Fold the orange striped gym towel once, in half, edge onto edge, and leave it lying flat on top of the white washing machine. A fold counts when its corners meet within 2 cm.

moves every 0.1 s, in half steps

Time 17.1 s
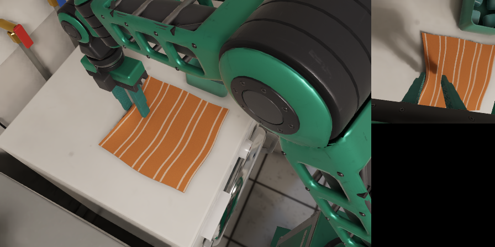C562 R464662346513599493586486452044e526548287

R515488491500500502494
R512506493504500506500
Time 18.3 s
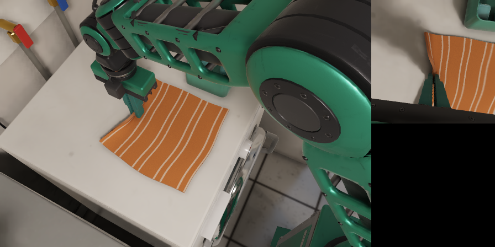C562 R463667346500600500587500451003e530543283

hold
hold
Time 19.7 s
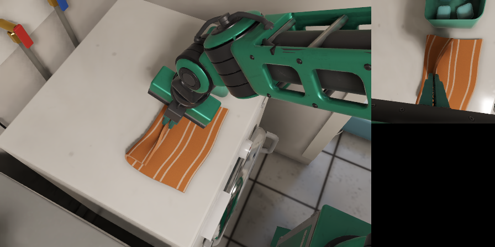C562 R486660334470594517582535454003e563528264

R583508453509500513500
R576512457507500510500
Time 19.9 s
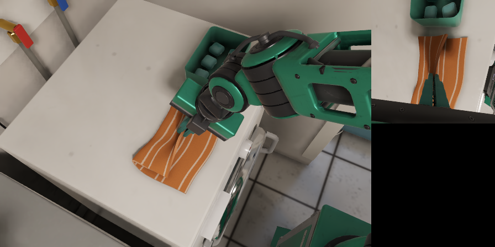C562 R494661329465592520580540455003e572526260

R568514462504500508500
R550516473502500506500
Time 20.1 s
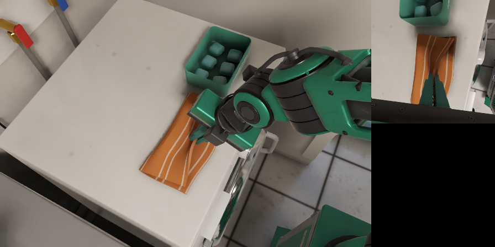C562 R500663325463590521579543456003e579525256

R539512480500500504511
R521508489500500500500
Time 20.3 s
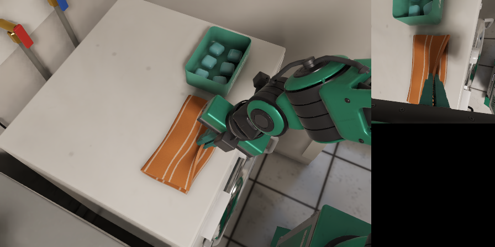C562 R504664324462590521578544456003e581525255

hold
R502498498
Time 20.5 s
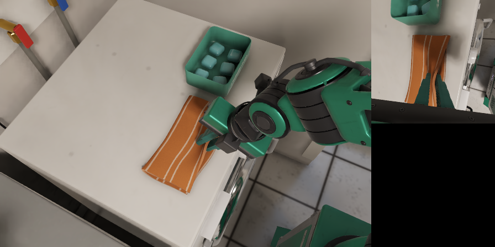C562 R504665323462590522579544456014e582525255

hold
hold
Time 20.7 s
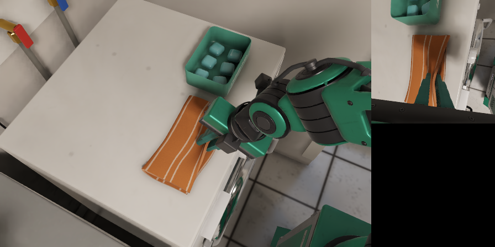C562 R504664323462590522579544456014e582525255

hold
hold
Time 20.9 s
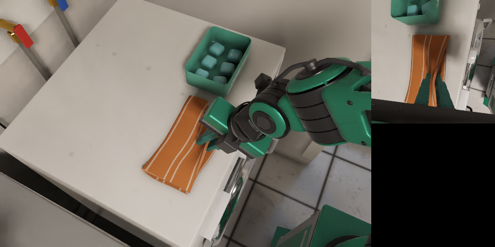C562 R504664323462590522579543456014e582525255

hold
R512490495500500502503
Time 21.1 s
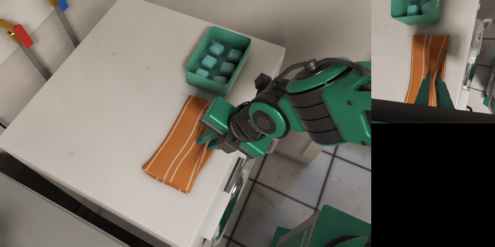C562 R504664323462590521579544456014e582525255

R521482489500500500508
R531464484496500494500
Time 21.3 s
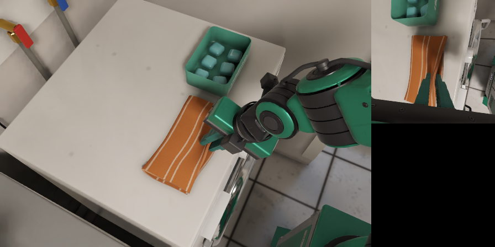C562 R506662322462590521579543456020e585525253

R535452480491500487536
R543432477489500481500
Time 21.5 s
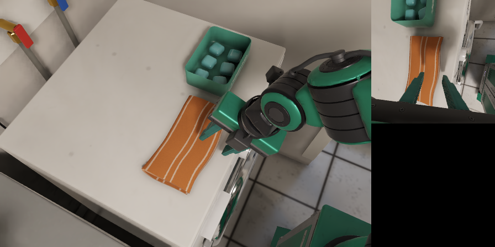C562 R510657320467593518581537455050e591525249

R545422477486500475530
R541420479484500473500
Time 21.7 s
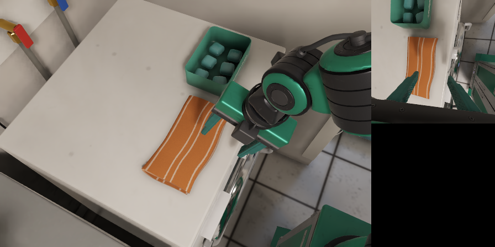C562 R515648318476596513584528453080e597526245

R531428484484500473521
R519444491489500477500
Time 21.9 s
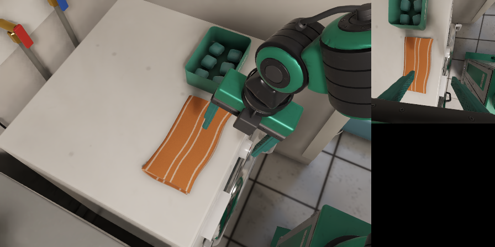C562 R517641316484598509586518452100e598526244

R510462495491500485500
R504480498495500490500
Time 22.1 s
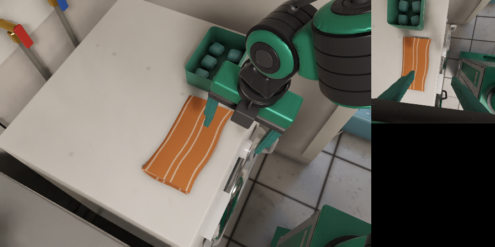C562 R518639316488599506586513452100e597526245

hold
hold
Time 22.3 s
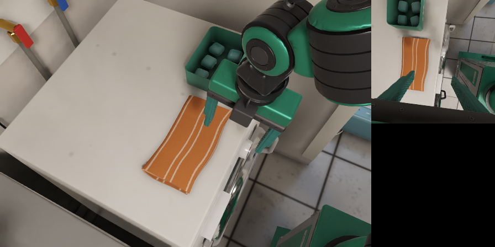C562 R518638316490599506587511451100e596526245

R504498498
hold
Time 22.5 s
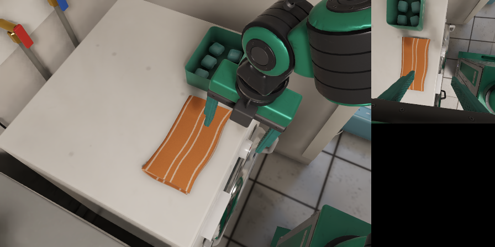C562 R518638316490599506587511451100e596526245

hold
hold
